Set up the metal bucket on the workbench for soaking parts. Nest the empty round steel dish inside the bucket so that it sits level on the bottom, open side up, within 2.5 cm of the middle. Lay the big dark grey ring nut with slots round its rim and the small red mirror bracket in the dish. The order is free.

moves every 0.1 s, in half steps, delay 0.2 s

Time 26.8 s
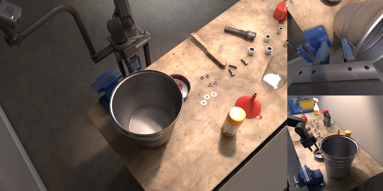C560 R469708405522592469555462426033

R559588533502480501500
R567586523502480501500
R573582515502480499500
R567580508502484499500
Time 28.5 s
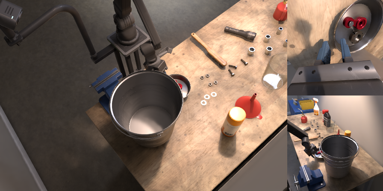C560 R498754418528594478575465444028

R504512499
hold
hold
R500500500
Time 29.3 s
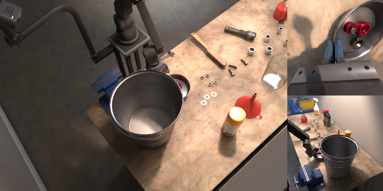C560 R500759417528593478575464445005

hold
R501478504
R506450507
R518418503
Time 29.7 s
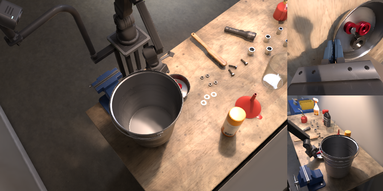C560 R500759417529593479575464445005

R527400501
R540396489
R552400477
R558406471
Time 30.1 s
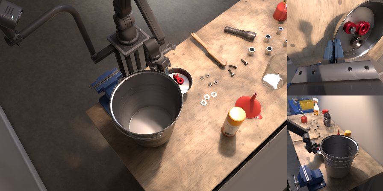C560 R502744418527594480576466444005

R560410470498500499500
R562412470
R562410468
R555406459
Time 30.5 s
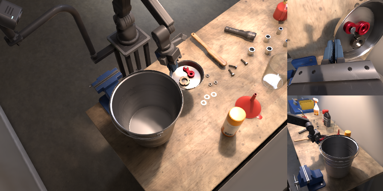C560 R514725413527594480576466444005

R544404450
R520404440
R496406435499502498500
R466422431
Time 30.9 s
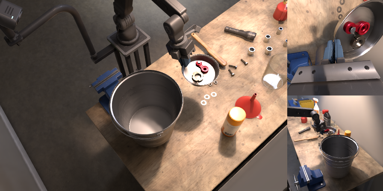C560 R525706404527594480576467444005

R442442433
R424462436
R413478442
R407488443
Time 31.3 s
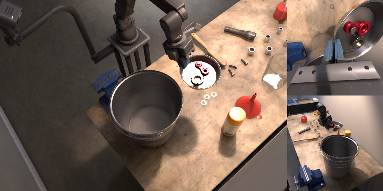C560 R519690391526595481575467443005

R404492446
R399494452
R394498457498502501500
R401500459
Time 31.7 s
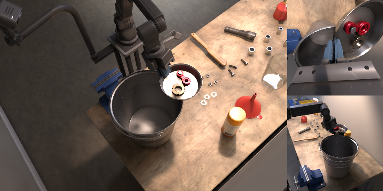C560 R500687379527594481575467443005

R416500461
R437498470
R457498481
R479498491
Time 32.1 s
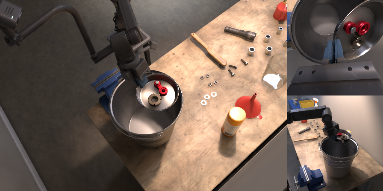C560 R479688370526595480575467443005

hold
hold
R502518501502500499500
R502544501505498503500
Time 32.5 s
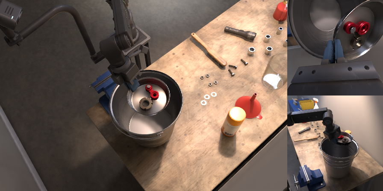C560 R473688368526595480575468443005

R499574498510496506500
R497592497512496507500
R497602497513498511500
R501604498512498511500
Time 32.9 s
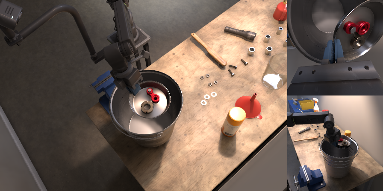C560 R474697368523596485577472442005

R502606499512498513500
R502606501512498513500
R502598501512498513500
R502588501513498511500
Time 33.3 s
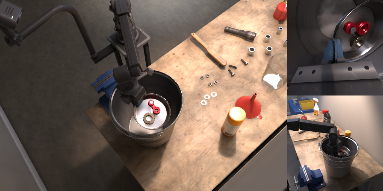C560 R473720367514599495580486441005

R504574501513500509500
R504562499510500506500
R504544499505500503500
R498536501502500501514
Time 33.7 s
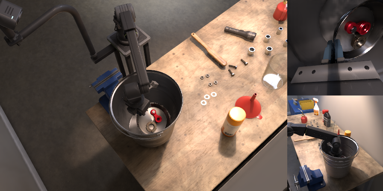C560 R474739367504600506581500441005

R495528504500500500504
R492524508
R493522510
R491526513502500499525
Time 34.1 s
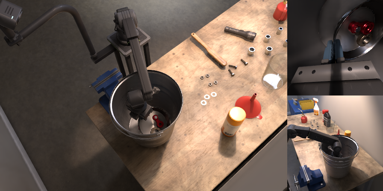C560 R474748368502600509581504441005

hold
R501504502
hold
hold
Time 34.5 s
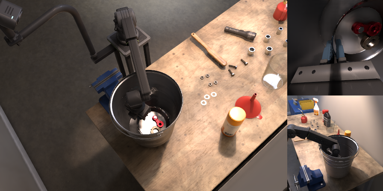C560 R472752370503600509581503441009

R500500500
hold
hold
R500476500
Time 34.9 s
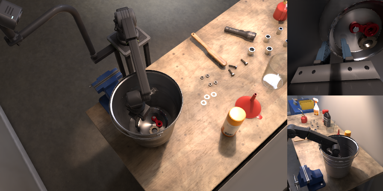C560 R472752369503600509581503441030

R500448500
R502416501496502499500
R505400503493504498500
R507392504491508496500
R508394506489510497500
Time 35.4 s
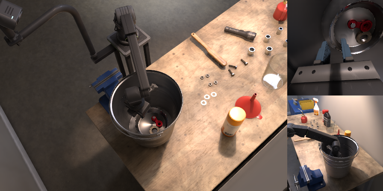C560 R472742370503600508581502441030

R508392506486512496500
R508390506486512494500
R505394509486514494500
R500402515485514492500
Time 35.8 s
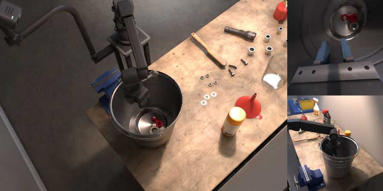C560 R474719371506600499576495436030

R492424531483518490500
R483450549482522488500
R475476557482522486500
R470494556484520486500
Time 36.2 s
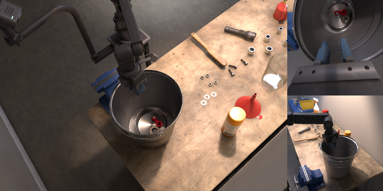C560 R474699374511598487568483429030

R472502556486520487500
R473502553488518489500
R479502543492514492500
R486500531494510493500
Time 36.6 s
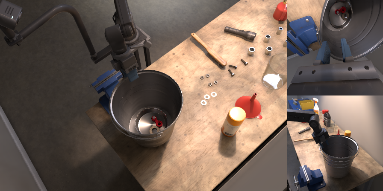C560 R469696386517595472554467422030

R492500517
hold
R500500500500500500500
hold
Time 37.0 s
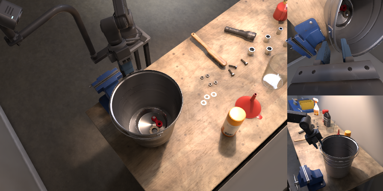C560 R465696393520592466546461420030

hold
R499512498
R499522498
R503526495
R504522493500500500470
R504516493
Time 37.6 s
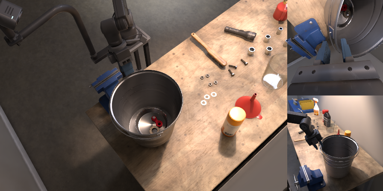C560 R465698393520592466546461420030

R501510498
hold
R500502500
hold
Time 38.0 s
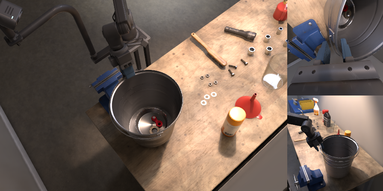C560 R466702392520592466546461420026

hold
R499502502
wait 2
R506502490
R514500477
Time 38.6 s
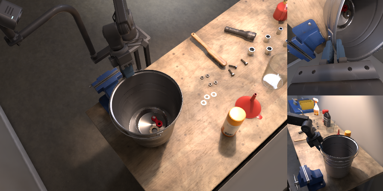C560 R466702392520592466546461420011

R526500461
R533500449
R535500438
R531500433
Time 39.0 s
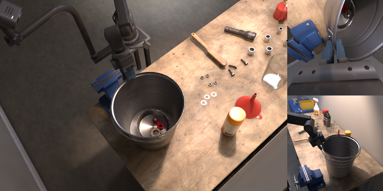C560 R468702388519592467546462420011

R533500433
R536500436
R540500435
R538500435
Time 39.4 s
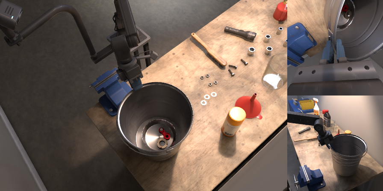C560 R475702375519592467546462420011

R539502433
R538502435
R538502435
R538502437
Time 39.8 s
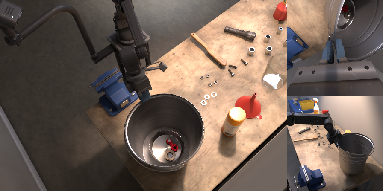C560 R483702361519592467546462420011

R538504444
R534504453
R525504462
R515506473498500501519
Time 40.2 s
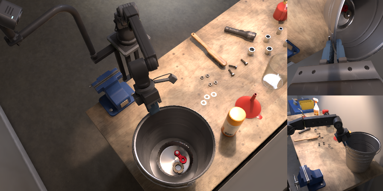C560 R491702349519592467546462420011

R508506483
hold
hold
hold
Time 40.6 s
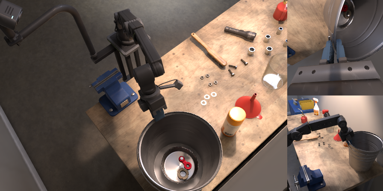C560 R494702343519592466546461420011

hold
hold
hold
R496480507
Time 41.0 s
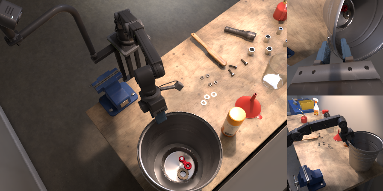C560 R494703343519592466546461420030

R490462517
R484454532
R480462545
R478466556
R478478562
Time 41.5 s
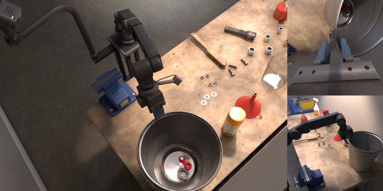C560 R493696346519592466546461420030

R480490562
R483496551
R488498532
R496500514
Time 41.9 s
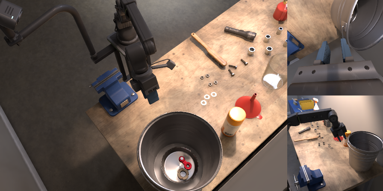C560 R488691359519592466546461420030

hold
hold
R500500500
hold
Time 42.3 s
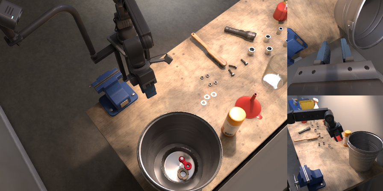C560 R487691363519592466546461420030

hold
hold
hold
hold
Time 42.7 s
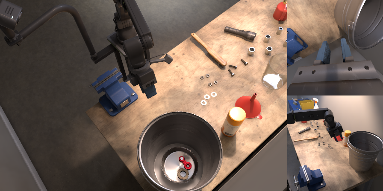C560 R487691363519592466546461420030

hold
hold
hold
hold
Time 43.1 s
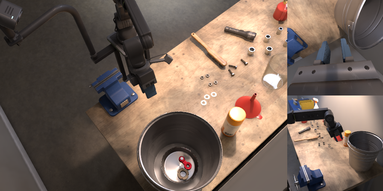C560 R487691363519592466546461420030

done
